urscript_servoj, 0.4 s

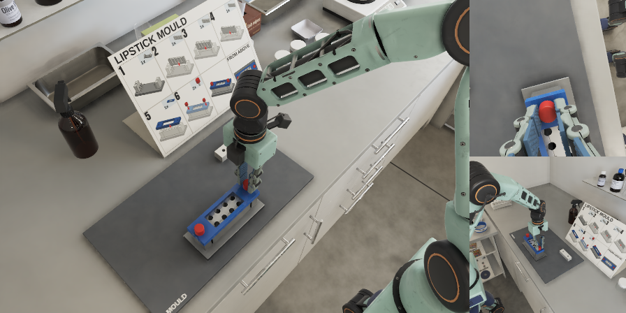R joints 30 30 48 114 -30 49 -60, 460 63 1011, 0 0 -100, -100 -7 0, 20. Torso joints 425. Base. Camera 118 411 1785, 43 -39 -81, -67 -75 0
servoj([0.5312, 0.5295, 0.8380, 1.9886, -0.5256, 0.8549, -1.0457])
rq_move(218)
set_torso([0.425])
set_base([0.000, 0.000, 0.0000])

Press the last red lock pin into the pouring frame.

servoj([0.5219, 0.5421, 0.8267, 1.9909, -0.5369, 0.8424, -1.0370])
rq_move(255)
